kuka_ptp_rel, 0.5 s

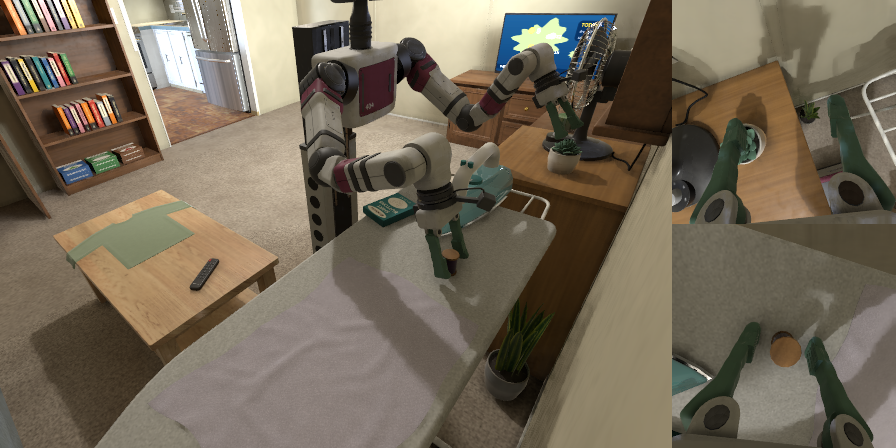R joints 44 50 64 -135 94 -6, 567 -400 909, 34 -1 -94, -2 -100 0, 58. L joints 50 9 101 12 -109 13, 605 194 991, 61 -11 -78, -11 -99 5, 100. Torso joints 685. Camera 765 -923 1367, -56 60 -57, 76 65 -6

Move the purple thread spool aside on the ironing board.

R: PTP_REL {A1 0.08, A2 0.00, A3 -0.16, A4 -0.03, A5 -0.04, A6 -0.09}
R: GRIP(17.7)
